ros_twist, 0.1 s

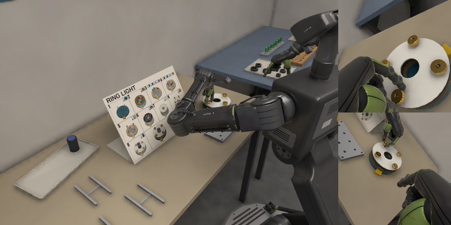R 328 -231 1040, 0 2 -100, 71 71 1, 72, tips 15 -12 123, 15 105 124, 7 44 75, -10 40 67, -21 39 59. L 502 54 907, 0 0 -100, -70 72 0, 2, tips 0 -35 125, 29 -59 125, 7 -44 72, -10 -41 64, -21 -40 57. Base. Camera -379 850 1614, 71 -44 -55, -54 -84 -2

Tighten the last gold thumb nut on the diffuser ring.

right_twist: {linear: {x: 0.000, y: 0.000, z: 0.000}, angular: {x: 0.00, y: 0.00, z: 0.00}}
right_gripper: {position: 0.072}
right_thumb: {thumb_x: 0.000, thumb_y: 0.000, thumb_z: 0.000}
right_index: {index_x: 0.000, index_y: 0.000, index_z: 0.000}
right_middle: {middle_x: 0.000, middle_y: 0.000, middle_z: 0.000}
right_ring: {ring_x: 0.000, ring_y: 0.000, ring_z: 0.000}
right_little: {little_x: 0.000, little_y: 0.000, little_z: 0.000}
left_twist: {linear: {x: 0.000, y: 0.000, z: 0.000}, angular: {x: 0.00, y: 0.00, z: 0.00}}
left_gripper: {position: 0.008}
left_thumb: {thumb_x: 0.041, thumb_y: 0.042, thumb_z: -0.001}
left_index: {index_x: -0.044, index_y: -0.043, index_z: -0.001}
left_middle: {middle_x: 0.000, middle_y: 0.000, middle_z: 0.000}
left_ring: {ring_x: 0.000, ring_y: 0.000, ring_z: 0.000}
left_little: {little_x: 0.000, little_y: 0.000, little_z: 0.000}
cmd_vel: {linear: {x: 0.000, y: 0.000}, angular: {z: 0.00}}
